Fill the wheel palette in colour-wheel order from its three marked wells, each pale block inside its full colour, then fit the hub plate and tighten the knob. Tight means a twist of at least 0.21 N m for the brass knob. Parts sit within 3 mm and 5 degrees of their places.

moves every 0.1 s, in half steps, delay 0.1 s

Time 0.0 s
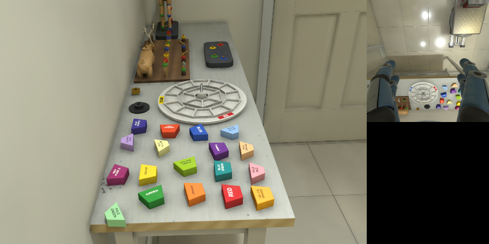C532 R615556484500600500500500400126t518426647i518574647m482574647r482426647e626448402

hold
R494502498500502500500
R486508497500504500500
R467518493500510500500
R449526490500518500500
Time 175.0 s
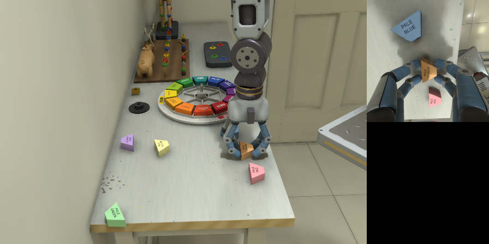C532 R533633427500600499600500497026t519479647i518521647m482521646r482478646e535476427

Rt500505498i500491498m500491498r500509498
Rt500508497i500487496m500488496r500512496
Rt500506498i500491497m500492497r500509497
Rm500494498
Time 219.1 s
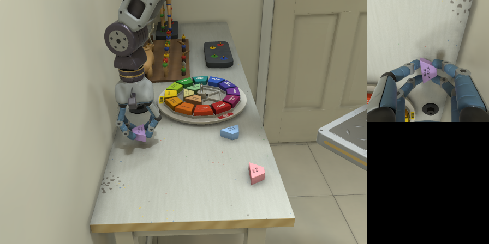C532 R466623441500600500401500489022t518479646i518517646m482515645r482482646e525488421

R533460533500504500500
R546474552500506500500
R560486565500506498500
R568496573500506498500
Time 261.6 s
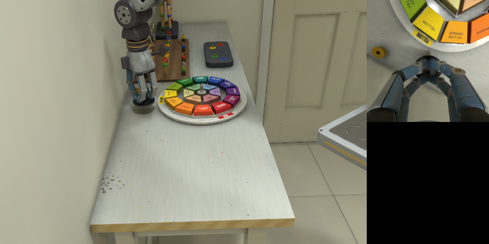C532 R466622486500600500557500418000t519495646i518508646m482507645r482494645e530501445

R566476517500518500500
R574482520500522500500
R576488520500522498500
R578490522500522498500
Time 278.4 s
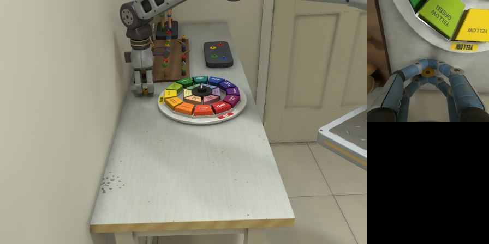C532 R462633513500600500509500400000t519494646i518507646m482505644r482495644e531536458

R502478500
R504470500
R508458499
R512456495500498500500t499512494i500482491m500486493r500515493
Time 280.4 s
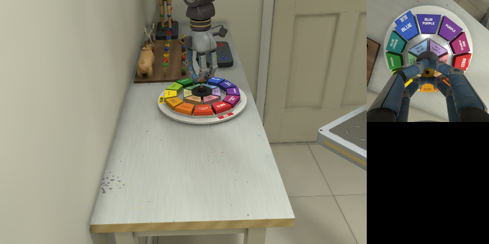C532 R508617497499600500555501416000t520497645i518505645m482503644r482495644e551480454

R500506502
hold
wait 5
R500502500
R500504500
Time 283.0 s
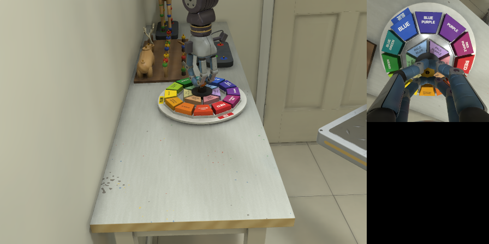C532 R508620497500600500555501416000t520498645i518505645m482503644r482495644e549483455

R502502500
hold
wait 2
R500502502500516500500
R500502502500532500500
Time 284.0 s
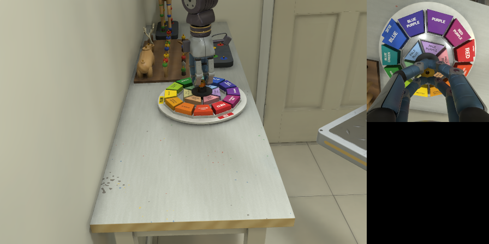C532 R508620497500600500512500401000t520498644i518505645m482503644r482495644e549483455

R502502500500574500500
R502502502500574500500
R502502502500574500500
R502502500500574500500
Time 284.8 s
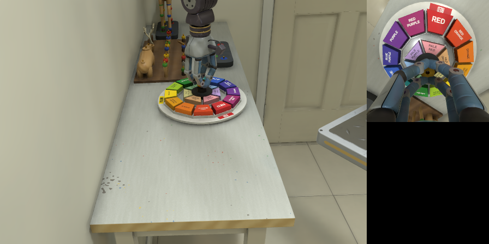C532 R508620497500600500422500437000t520498644i518505645m482503644r482496644e549483455

R502502500500524502500
hold
R502502500500502500500
hold
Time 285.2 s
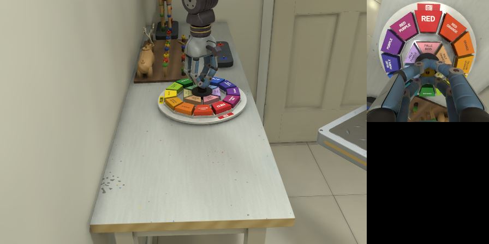C532 R508620497500600500416500446000t521499644i518505645m482503644r482496644e549483456

hold
R502502500500520500500
R500502500500546500500i500478488
R500502500500574500500
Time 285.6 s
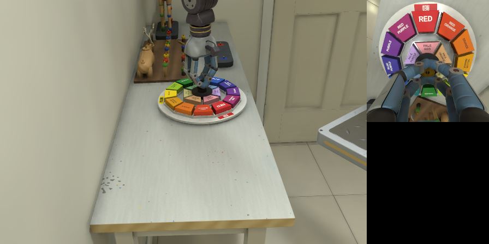C532 R508620497500600500409500459000t521498644i518505645m482503644r482496644e549483456

R500502500500596500500
R500502500500606500500
R502502500500608500500
R502502500500608500500
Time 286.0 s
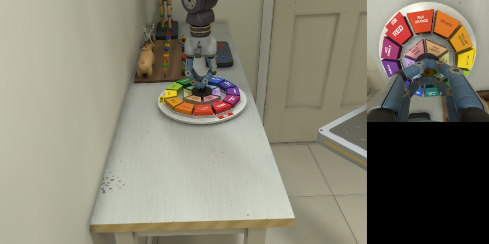C532 R508620497500600500404500529000t521498644i518505645m482502644r482496644e549484456

R500502500500608500500
R500502500500608500500
R500502500500608500500
R500504500500608500500
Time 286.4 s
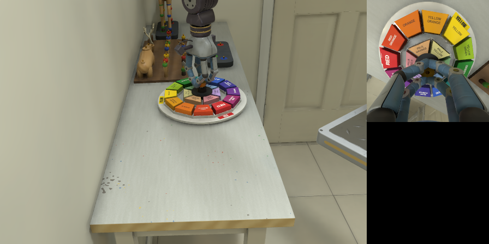C532 R508620497500600500452500588000t521498644i518505645m482502644r482496644e549484456

R500504498500608500500
R500502498500608500500
R500502498500608500500
R500502500500608500500
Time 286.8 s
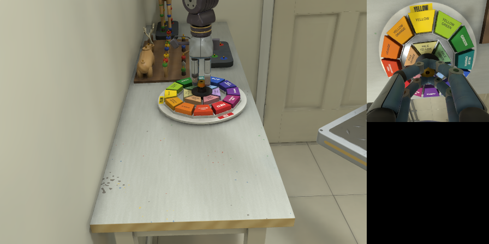C532 R508621497499600500527500596000t521498644i518505645m482502644r482496644e549483456

R500504500500608498500
R498504500500608498500
R498502498500608500500
R500502500500608500500
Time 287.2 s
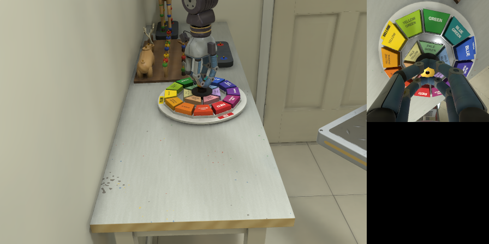C532 R508621497500600500587500550000t521498644i518505645m482502644r482497644e549483456

R500502500500608500500
R500502500500608500500
R498502500500604500500
R498502500500586500500
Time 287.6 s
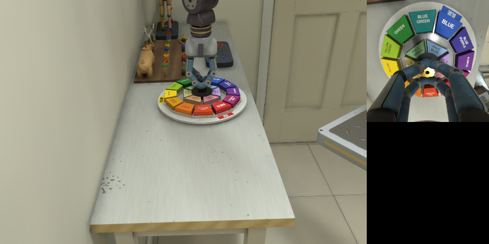C532 R508621497500600500597500476000t521498644i518505646m482502644r482496644e549483456

R500502500500564500500
R500502500500536500500
hold
hold
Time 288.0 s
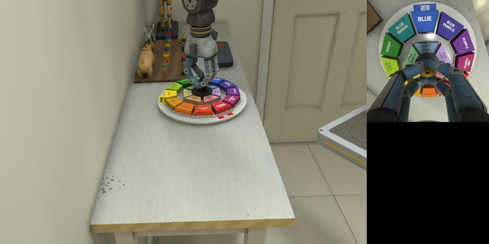C532 R508621497500600500585500448000t521498644i518505646m482502644r482496644e549483455

hold
Rt498510494i500481489m500486491r500516491
Rt499499498i500494495m500498497r500503497
Rt499486502i500509500m500513502r500489502
R500502502t499482503i500515502m500518503r500484503
Rt498482503i500517503m500519504r500483503
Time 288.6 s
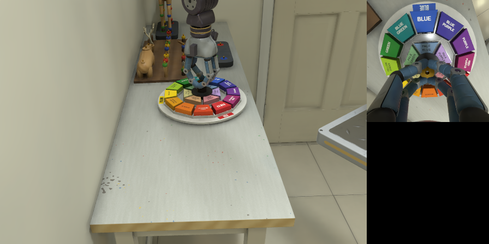C532 R508621497500600500586500448008t520487646i518511645m482511645r482489645e549484456

Rt498491501i500512502m500515502r500487502
Rt499498500i500504500m500505500r500496500
Rm500499500r500501500
Rt500502500i500498500
Rt500501500
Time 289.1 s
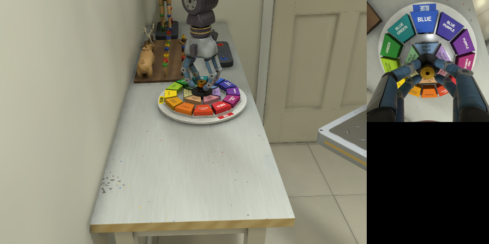C532 R508621497500600500586500448026t519479647i518521646m482522647r482479647e549484456

R500500500500488500500
R500500500500468500500
R500500500500442500500
R500500500500414500500
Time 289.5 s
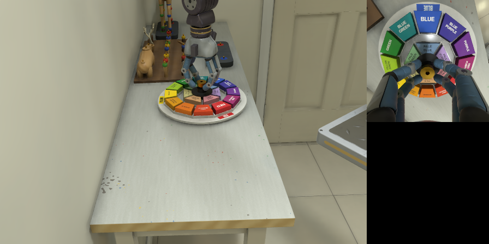C532 R508621497500600500593500462024t519480647i518520647m482520647r482480647e549484456

R500498500500398500500
R500498500500392500500
R500500500500392500500
R500502500500392500500
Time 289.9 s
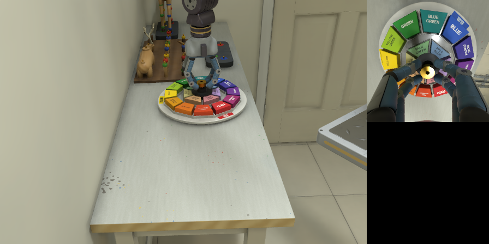C532 R508621497500600500594500533024t519480647i518520647m482520647r482480647e549483456

R500502500500392500500
R500500502500392500500
R500500502500392500500
R500500500500392500500
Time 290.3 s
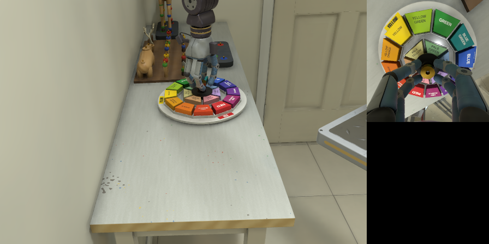C532 R508621497500600500544500590024t519480647i518520647m482520647r482480647e549484456

R500500500500392500500
R500498500500392500500
R500498500500392500500
R500500500500392500500
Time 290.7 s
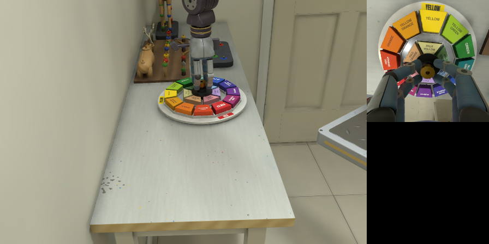C532 R508621497500600500469500595024t519480647i518520647m482520647r482480647e549483456

R500500500500392500500
R500500500500392500500
R498500500500392500500
R498502500500392500500
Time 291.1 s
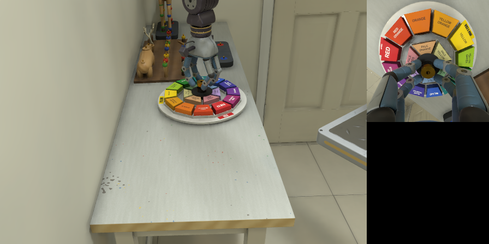C532 R508621497500600500411500546024t519480647i518520647m482520647r482480647e549483456

R498500500500392500500
R500500500500392500500
R500500500502392500500
R500500498502392500500
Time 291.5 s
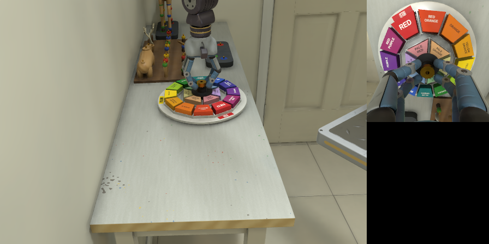C532 R508621497500600500404500470024t519480647i518520647m482520647r482480647e549484456

R500500498500392500500
R500500500500392498500
R500500500500392498500
R500500498500392500500
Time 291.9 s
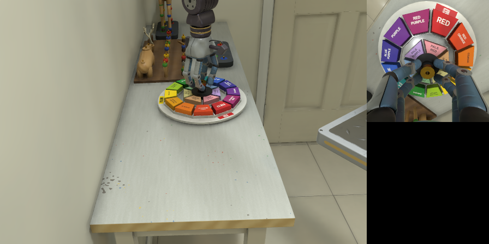C532 R508621497500600500453500412024t519480647i518520647m482520647r482480647e549484456

R500502498500392500500
R500500500500392500500
R500500500500404500500
R502500500500424500500
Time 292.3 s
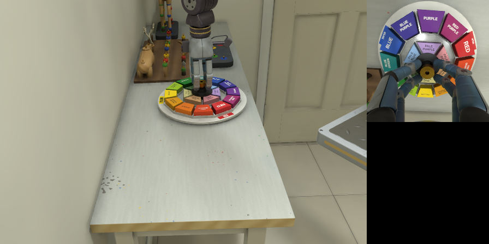C532 R508621497500600500527500404024t519480647i518520647m482520647r482480647e549484456

R502500500500450500500
hold
hold
R498500500500500500500
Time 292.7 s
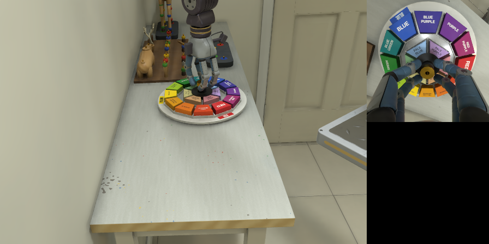C532 R508621497500600500554500416024t519480647i518520647m482520647r482480647e549484456

hold
R500500500
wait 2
Rt500502500i500498500m500498500r500502500
Rt500505500i500495500m500495500r500505500
Rt500505500i500495500m500495500r500505500
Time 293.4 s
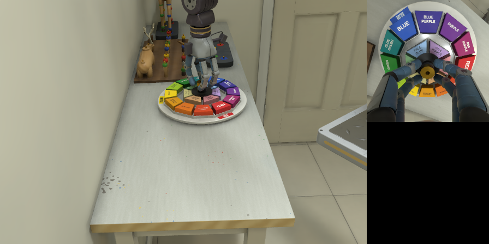C532 R508621497500600500554500416022t519481647i518519647m482519647r482481647e549484456

Rt500505500i500494500m500495500r500505500
Rt500505500i500494500m500495500r500505500
Rt500505500i500494500m500495500r500505500
Rt500505500i500494500m500495500r500506500
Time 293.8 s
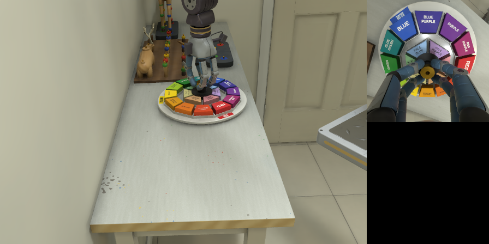C532 R508621497500600500554500416008t519488647i518512647m482513647r482487647e549484456

Rt500501500i500499500m500495500r500506500
Rt500499499m500495499r500501499
Rt500504499i500494498m500497499r500505498
Rt500508497i500489495m500493496r500509495
Rt500509497i500488495m500491496r500512495
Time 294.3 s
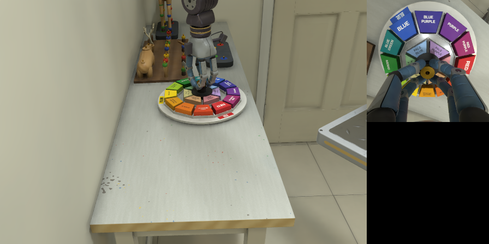C532 R508621497500600500554500416003t519490647i518510647m482509646r482490647e549484456

hold
R500498500500504500500r500510496
R500498500500522500500
R500498500500544500500
R498500500500572500500
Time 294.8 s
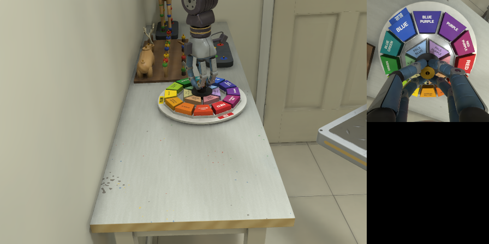C532 R508621497500600500545500411000t519492646i518508646m482509646r482491646e549484456

R498500500500596500500
R500498500500606500500
R500498500500608500500t499505498i500490496m500492496r500509496
R500500500500608500500t499506497i500489495m500491495r500510495
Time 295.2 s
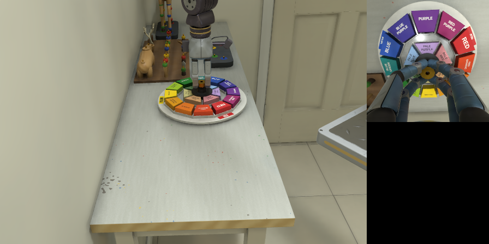C532 R508621497500600500480500402000t519493646i518507646m482507646r482493646e549484456

R500500500500608500500t499507497i500488494m500489495r500511495
R500498502500608500500
R500498502500608500500r500511495
R500498502500608500500
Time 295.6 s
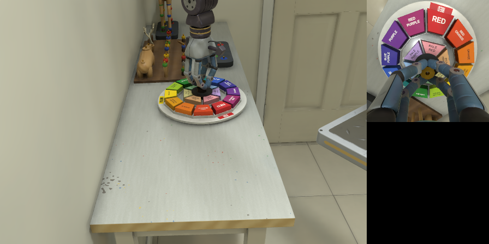C532 R508621497500600500417500444000t519493646i518506646m482506645r482493645e549484456

R500498500500610500500
R502498500500610500500
R502498502500608500500
R502498502500608500500
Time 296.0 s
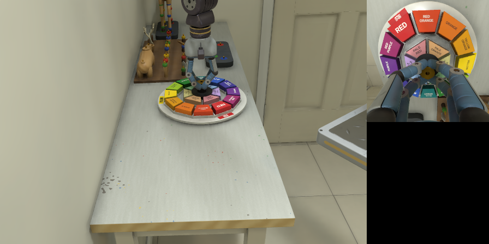C532 R508621497500600500402500519000t519494646i518506646m482506645r482493645e549484456

R502498500500608500500
R502498500500608500500
R500498500500608500500
R500498500500608500500
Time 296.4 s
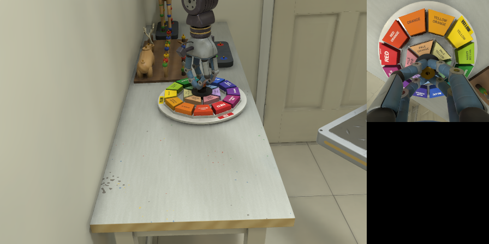C532 R508621497500600500443500582000t519493646i518506646m482506645r482493645e549484456

R502498500500608500500
R502500500500608500500
R500500500500610500500
R500500498500610500500
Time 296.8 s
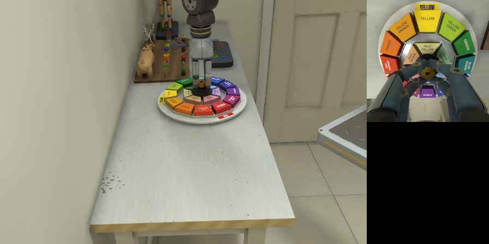C532 R508621497500600500517500599000t519493646i518506646m482506645r482493645e549484456

R500498498500608500500
R500500500500608500500
R500500500500608500500
R500500500500608500500
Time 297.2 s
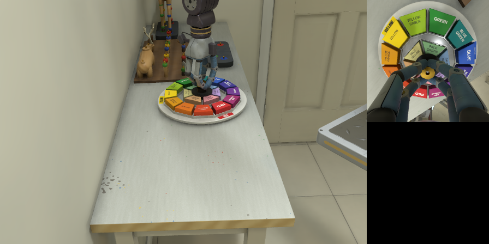C532 R508621497500600500581500558000t519493646i518506646m482506645r482493645e549484456

R500500500500608500500
R500498500500608500500
R500498500500604500500
R500500500500588500500
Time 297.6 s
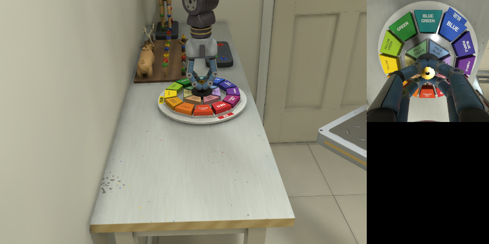C532 R508621497500600500599500485000t519493646i518506646m482506645r482493645e549484456

R500500500500564500500
R500500500500534500500t500506497i500490495m500492496r500510496
R500498500500512500500t500504498i500492497m500494497r500508497
hold
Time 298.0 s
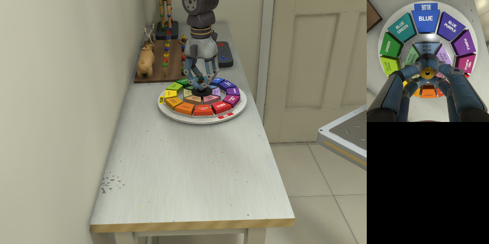C532 R508621497500600500586501449000t519493645i518506646m482506645r482493646e549484456

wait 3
Rt499503499i500494497m500495498r500506497
Rt499497500i500502499m500502500r500498499
Rt499489501i500510500m500511501r500490500
Rt499488501i500513501m500513501r500487501
Rt500488501i500513501m500514501r500487501
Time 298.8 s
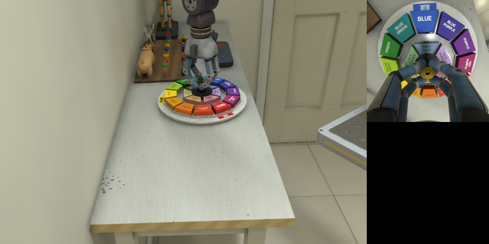C532 R508621497500600500586501449013t518484646i518514646m482514646r482486646e549484456

Rt500495500i500507501r500493501
Rt500499500m500503500r500498500
Rm500499500
Rr500501500
Ri500499500
R500502500500490500500
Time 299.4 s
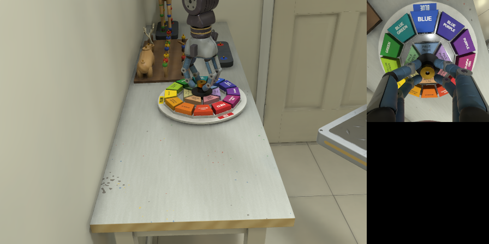C532 R508621497500600500586501449025t518480647i518521647m482520646r482480646e549484456

R500502500500468500500
R500500500500440500500
R500498500500414500500
R500498500500398500500
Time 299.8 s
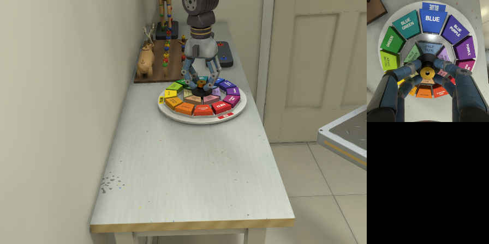C532 R508621497500600500597501476024t518480647i518520647m482520646r482480647e549484456

R500500500500394500500
R500500500500392500500
R500500500500392500500
R500500500500392500500
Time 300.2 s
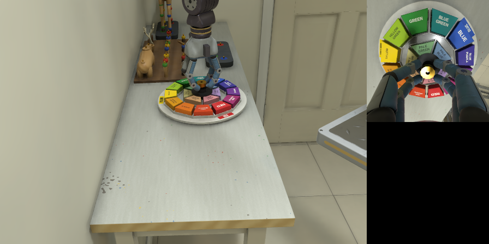C532 R508621497500600500586500550024t518480647i518520647m482520646r482480647e549484456

R500500500500392500500
R500500500500392500500
R500500500500392500500
R500500502500392500500
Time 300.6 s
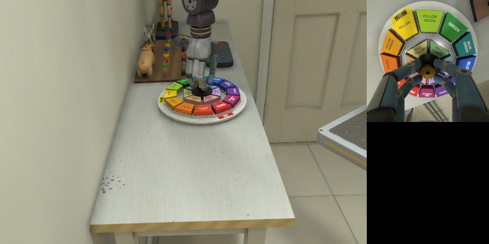C532 R508621497500600500526500596024t518480647i518520647m482520646r482480647e549484456

R500500502500392500500
R500500500500392500500
R500500500500392500500
R500500500500392500500
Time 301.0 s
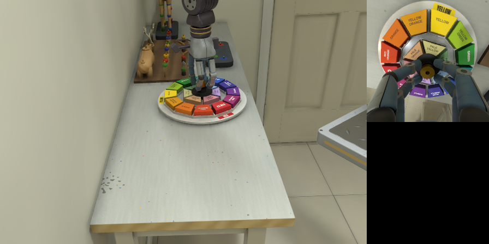C532 R508621497500600500451500587024t518480647i518520647m482520646r482480647e549484456

R500500500500392500500
R500500500500392500500
R498500500500392500500
R498500500500392500500
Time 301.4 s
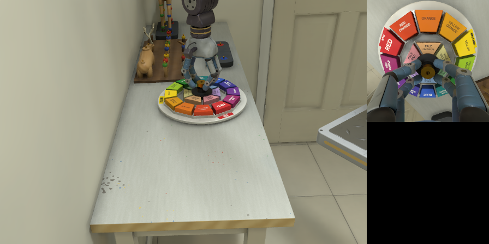C532 R508621497500600500404500528024t518480647i518520647m482520646r482480647e549484456

R500500498500392500500
R500500498500392500500
R500500500500392500500
R500500500500392500500
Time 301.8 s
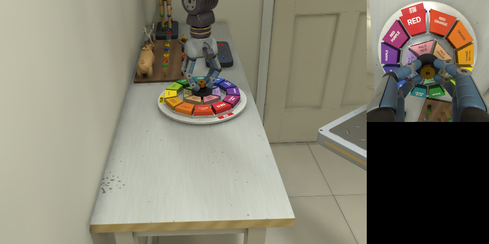C532 R508621497500600500412500453024t518480647i518520647m482520646r482480647e549484456

R500500500500392500500
R500500500500392500500
R500500500500392500500
R502498500502392500500
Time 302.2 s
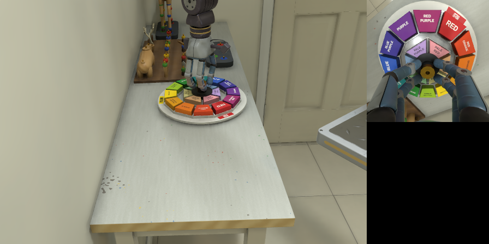C532 R508621497500600500470500404024t518480647i518520647m482520646r482480647e549484456

R502498500502392500500
R500500500500402500500
R498502500500424500500
R500500500500452500500
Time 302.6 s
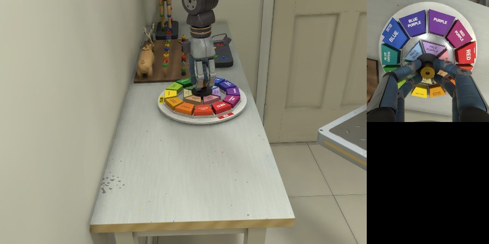C532 R508621497500600500541500409024t518480647i518520647m482520646r482480647e549484456

R500500500500478500500
hold
R500500500
hold
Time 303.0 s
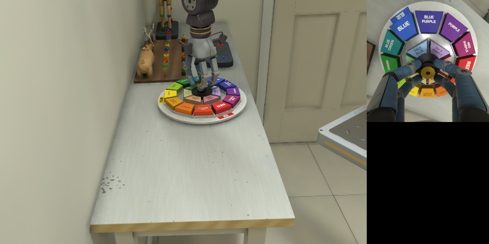C532 R508621497500600500554500416024t518480647i518520647m482520646r482480647e549484456

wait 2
R500498500t500504500i500496500m500497500r500503500
R500496500t500505500i500494500m500496500r500505500
Rt500505500m500496500r500505500
Rt500505500i500494500m500496500r500505500
Rt500505500i500494500m500496500r500505500
